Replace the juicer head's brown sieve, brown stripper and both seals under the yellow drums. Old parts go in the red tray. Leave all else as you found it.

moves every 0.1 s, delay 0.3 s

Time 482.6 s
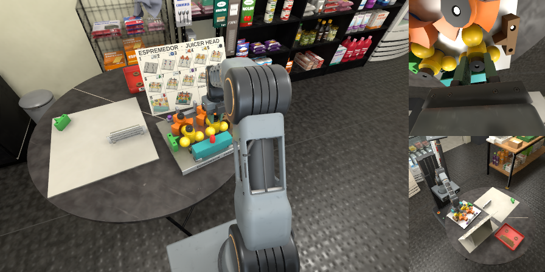C549 R515639398500600501592499539028e525550323 E480549

hold
R501500500500496500500
R501499500500478500500
R500499500500459500500
R500500500500449500500
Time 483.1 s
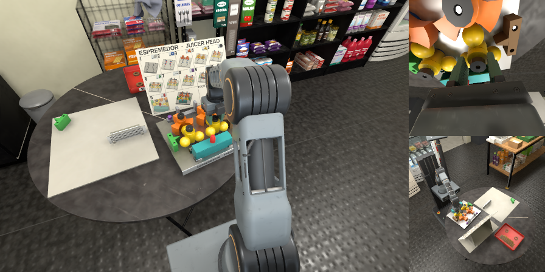C549 R514639398500600501592499540039e525550323 E480549

R500500500500447500500
R500500500500446500500
R500499500500446500500
R501499500500446500500
R501499500500446500500
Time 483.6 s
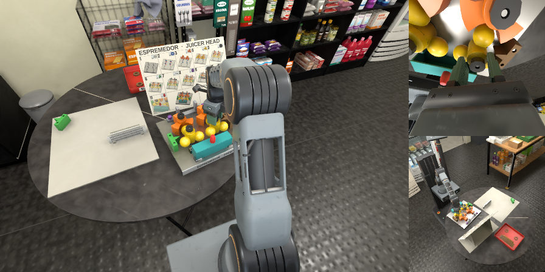C549 R515639398500600501545499589039e525550323 E480549

R500499500500446500500
R500500500500446500500
R500500500500447500500
R500500500500447500500
R500500500500446500500
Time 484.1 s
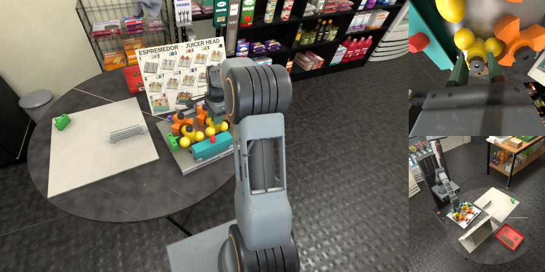C549 R516639398499600500450499587039e525550323 E480549

R500500500500446500500
R500500500500446500500
R499500500500450500500
R499500500500468500500
hold
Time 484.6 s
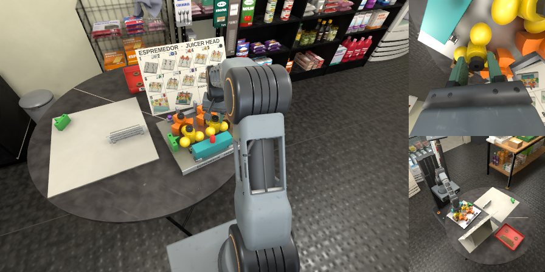C549 R516639398499600499400499507039e525550323 E480549

hold
R500500500500500500461
hold
hold
hold
hold
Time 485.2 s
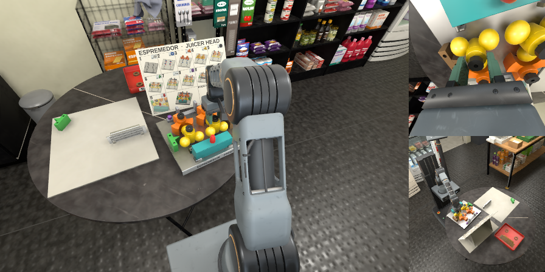C549 R515639399499600499408499460039e525550323 E480549

R499500500
hold
hold
R499501500500521500500
R499501500500541500500
R499501500500550500500
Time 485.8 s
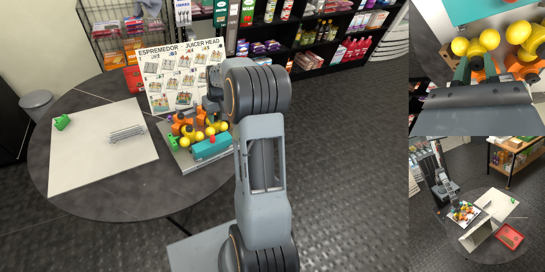C549 R515639399500600499408499460028e525550323 E480549

R499501500500551500500
R499501500500552500500
R499501500500552500500
R498501500500551500500
R498501500500551500500
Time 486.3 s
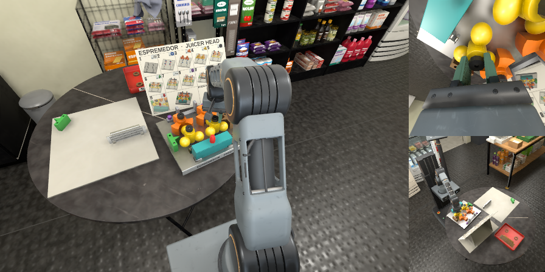C549 R516639398499600500403499523028e525550323 E480549

R498501500500551500500
R498502500500548500500
R498502500500531500500
R498502500500513500500
hold
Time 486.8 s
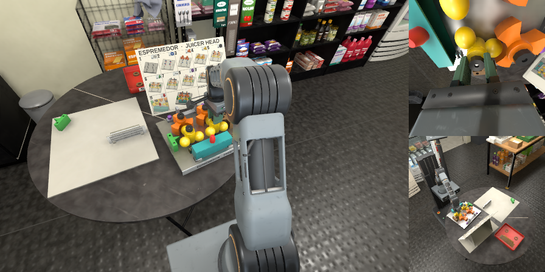C549 R516639398499600500460499592028e525550323 E480549

hold
R498501500500509500500
R498501501500516500500
R498501501500520500500
R498501501500519500500
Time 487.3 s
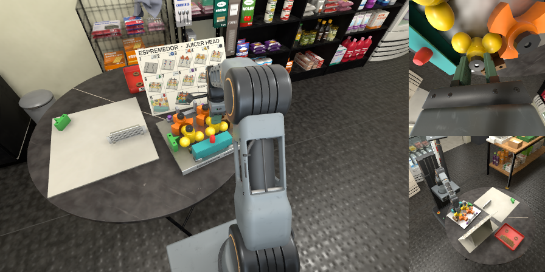C549 R515639398500600501486499599028e525550323 E480549

R498501501500513500500
hold
hold
R499501500500505500500
R499501500500507500500
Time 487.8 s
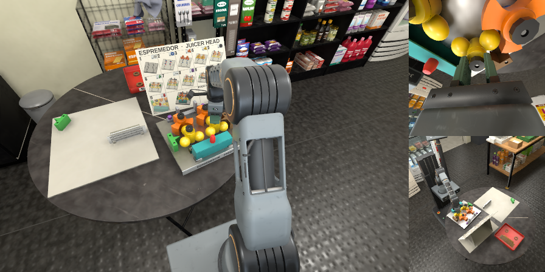C549 R515639398500600501512499599029e525550323 E480549

R499500500500506501500
R499499500
R499498500
R500497500
hold
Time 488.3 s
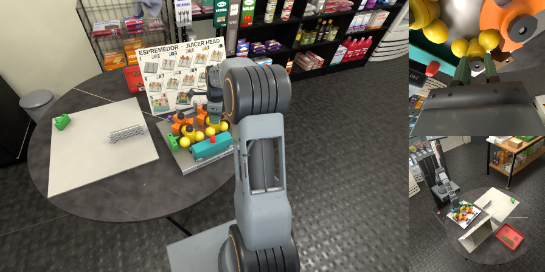C549 R515639398500600501518499598029e525550323 E480549

hold
R500497500500501500515
R500497500500501500511
hold
hold
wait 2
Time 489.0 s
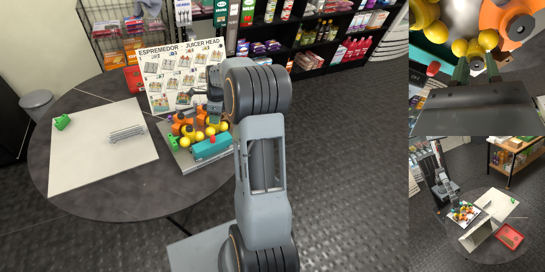C549 R515638398499600501519499598038e525550323 E480549

hold
R500500500
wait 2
R500493500500498500505
R502487502500495500510
R505484504500491500500
R508486506500488500519
R513491509500485500500
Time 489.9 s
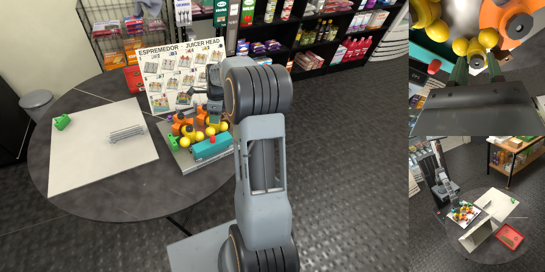C549 R515636398499600501518499598040e525549322 E480549

R516497511500483500519
R517500512500483500500
R516500512500483500510
R516501512500483499500
R517502512500483499507
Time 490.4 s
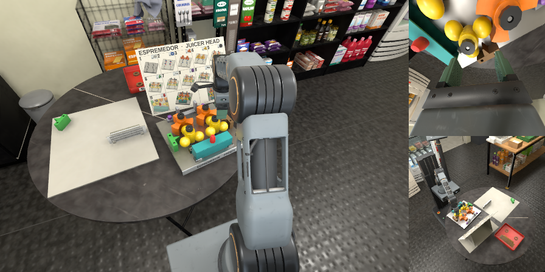C549 R521631402499600501492499600068e527550323 E480549

R515505511500484500500
R511509509500486500500
R506516505500490500500
R502520502500494500500
R501519501500497500500
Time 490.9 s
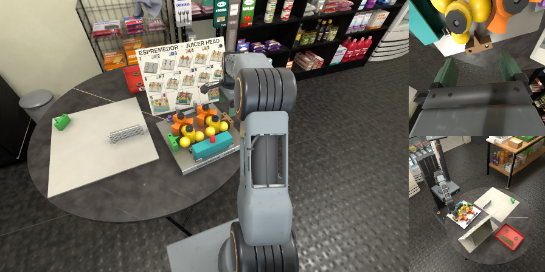C549 R530633408499600500463500593083e531554328 E480549

R500514501500498500500
R499509500500498500500
R499506500
hold
hold
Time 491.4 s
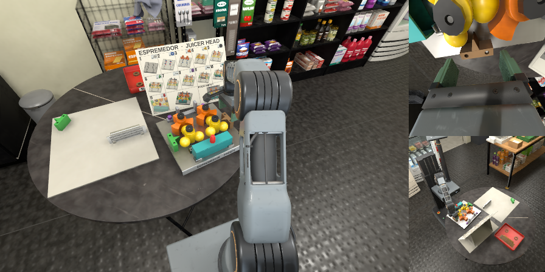C549 R531641409499600500454500589083e531557332 E480549

hold
R500502500
R500505500500500500503
R500509500
R501511499
R501511499
